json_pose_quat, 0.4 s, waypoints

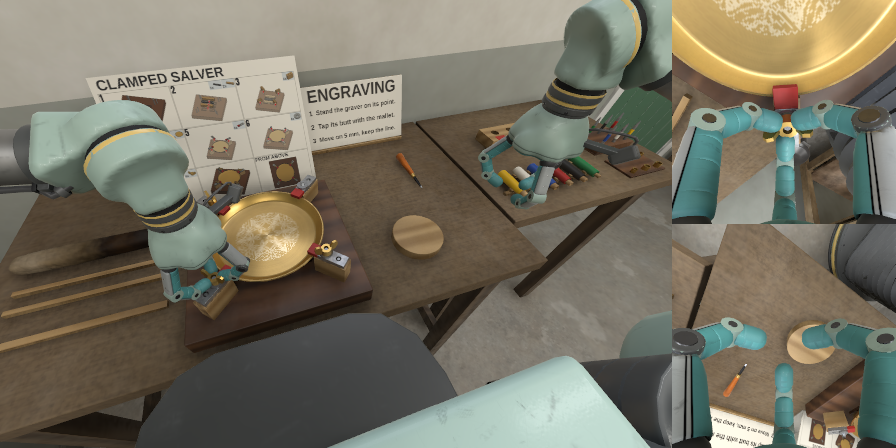R 351 -421 963, 0 1 -100, -6 100 1, 36, tips 0 -26 132, 23 13 133, -22 13 132. L 373 95 896, 0 0 -100, -32 -95 0, 12, tips 0 16 132, 9 -5 133, -14 -7 132. Base. Head -17 49. Camera 101 -25 1288, 63 -19 -76, -30 -95 0
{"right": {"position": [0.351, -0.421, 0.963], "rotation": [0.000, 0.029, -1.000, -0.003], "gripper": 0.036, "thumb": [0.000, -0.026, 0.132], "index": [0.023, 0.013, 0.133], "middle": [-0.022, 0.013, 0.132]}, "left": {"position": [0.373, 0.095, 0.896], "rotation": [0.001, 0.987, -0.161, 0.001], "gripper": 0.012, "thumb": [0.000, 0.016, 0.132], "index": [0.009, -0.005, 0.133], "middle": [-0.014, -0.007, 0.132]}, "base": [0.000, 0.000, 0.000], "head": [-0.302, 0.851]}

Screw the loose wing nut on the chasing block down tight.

{"right": {"rotation": [0.000, 0.029, -1.000, -0.002]}, "left": {"position": [0.369, 0.095, 0.897], "rotation": [-0.002, 0.803, -0.596, 0.001], "gripper": 0.000, "thumb": [0.000, 0.001, 0.120], "index": [-0.011, 0.007, 0.113], "middle": [0.008, 0.004, 0.113]}, "head": [-0.300, 0.851]}
